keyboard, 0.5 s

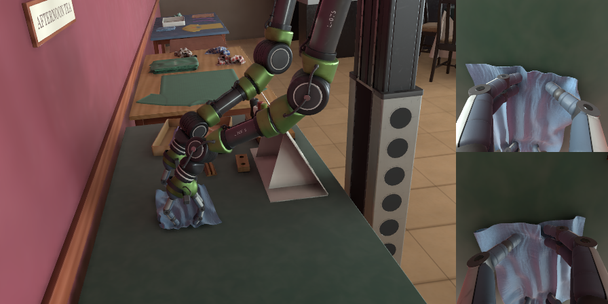R -213 726 1270, 1 100 0, 98 -1 18, 37, tips 0 -27 145, 12 27 147, -12 27 146. L -177 726 1083, 1 100 1, -98 1 -18, 40, tips 0 31 145, 12 -24 146, -12 -28 146. Base. Camera 743, -3 42 90, 100 7 0

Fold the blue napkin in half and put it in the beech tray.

R> x28 thumb 0 17 -5 index 0 -14 -3 middle 0 -17 -3 L> x38 thumb 0 -21 -5 index 0 17 -5 middle 0 18 -4
